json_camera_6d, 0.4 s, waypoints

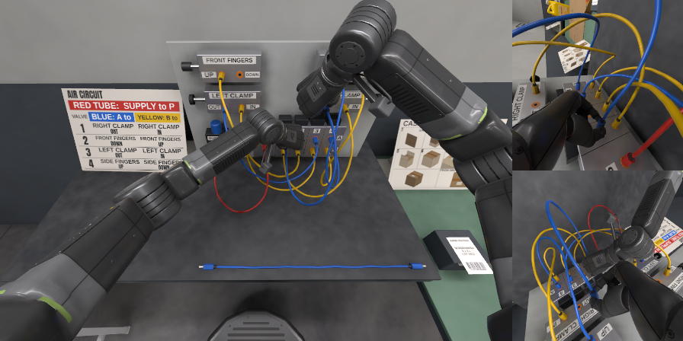R 170 -156 520, 47 -12 87, -76 43 48, 2, tips 14 35 124, 17 59 126, 7 45 63, -10 43 56, -22 42 50. L 100 -85 720, -10 -1 99, -99 -9 -10, 3, tips 14 -34 124, 16 -59 126, 7 -45 62, -10 -43 55, -22 -42 50. Base. Head 0 48. Camera 619, 0 -67 -75
{"right": {"position": [0.170, -0.156, 0.520], "rotation": [0.436, 0.893, -0.110, -0.765, 0.432, 0.478], "gripper": 0.002, "thumb": [0.014, 0.035, 0.124], "index": [0.017, 0.059, 0.126], "middle": [0.007, 0.045, 0.063], "ring": [-0.010, 0.043, 0.056], "little": [-0.022, 0.042, 0.050]}, "left": {"position": [0.100, -0.085, 0.720], "rotation": [-0.095, 0.995, -0.002, -0.990, -0.095, -0.101], "gripper": 0.003, "thumb": [0.014, -0.034, 0.124], "index": [0.016, -0.059, 0.126], "middle": [0.007, -0.045, 0.062], "ring": [-0.010, -0.043, 0.055], "little": [-0.022, -0.042, 0.050]}, "base": [0.000, 0.000, 0.000], "head": [0.000, 0.838]}

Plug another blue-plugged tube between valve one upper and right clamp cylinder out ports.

{"right": {"position": [0.170, -0.156, 0.520], "rotation": [0.436, 0.893, -0.110, -0.765, 0.432, 0.478], "gripper": 0.000, "thumb": [0.016, 0.048, 0.120], "index": [0.018, 0.045, 0.121], "middle": [0.007, 0.045, 0.063], "ring": [-0.010, 0.042, 0.056], "little": [-0.022, 0.042, 0.050]}, "left": {"position": [0.100, -0.093, 0.724], "rotation": [-0.096, 0.995, -0.029, -0.990, -0.098, -0.099], "gripper": 0.000, "thumb": [0.016, -0.048, 0.120], "index": [0.018, -0.045, 0.122], "middle": [0.007, -0.045, 0.062], "ring": [-0.011, -0.042, 0.056], "little": [-0.022, -0.042, 0.050]}, "base": [0.000, 0.000, 0.000], "head": [-0.001, 0.837]}
